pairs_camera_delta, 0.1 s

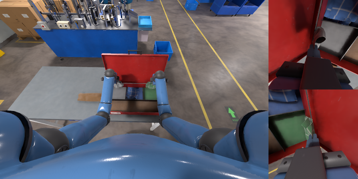R 188 -74 886, 0 13 99, 1 -99 13, 3. L -179 -85 881, 0 14 99, -1 99 -14, 3. Base. Head 0 58. Camera 1670, 0 -53 -85

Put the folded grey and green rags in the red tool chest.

R: position x=+0 y=+16 z=+9 rotation rx=+0.7 ry=+0.0 rz=+0.0 grip=-3 | L: position x=-1 y=+18 z=+9 rotation rx=+0.8 ry=+0.0 rz=+0.0 grip=-2 | base forward=+0 left=+0 turn_left=+0.0
